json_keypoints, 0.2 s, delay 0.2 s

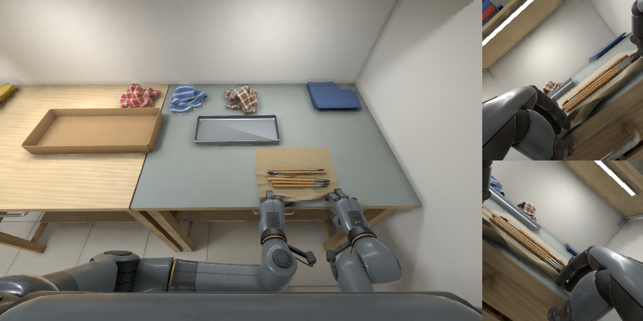R 387 -291 2, 50 0 -86, 86 0 50, 33, tips 17 24 123, 26 72 125, 6 75 125, -13 41 66. L 382 -99 5, 50 0 -86, -86 0 -50, 16, tips 17 -34 123, 25 -65 125, 6 -67 125, -13 -40 66. Base. Head 0 54. Camera 123 0 629, 58 0 -81, 0 -100 0
{"right": {"points": [326.5, -290.5, 105.3, 364.1, -290.6, -11.7, 409.6, -290.7, 14.9], "thumb": [17.2, 24.2, 123.5], "index": [25.8, 72.1, 124.5], "middle": [5.6, 74.7, 124.8], "ring": [-13.1, 40.6, 65.9]}, "left": {"points": [321.8, -98.3, 108.8, 367.0, -98.5, -3.7, 397.7, -98.5, 14.2], "thumb": [17.3, -34.3, 122.7], "index": [25.2, -65.3, 124.9], "middle": [5.6, -67.4, 124.8], "ring": [-13.1, -40.2, 66.0]}, "base": [0.0, 0.0, 0.000], "head": [0.000, 0.949]}

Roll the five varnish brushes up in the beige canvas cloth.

{"right": {"points": [321.9, -291.6, 106.8, 362.1, -291.6, -8.6, 402.1, -291.7, 14.6], "thumb": [17.1, 27.2, 123.5], "index": [25.6, 70.8, 124.2], "middle": [5.6, 69.0, 124.8], "ring": [-13.1, 40.6, 67.2]}, "left": {"points": [319.0, -98.6, 107.9, 365.3, -98.5, -3.9, 392.5, -98.5, 11.8], "thumb": [17.2, -37.0, 121.6], "index": [25.1, -61.0, 123.6], "middle": [5.6, -63.6, 123.7], "ring": [-13.1, -40.1, 66.4]}}
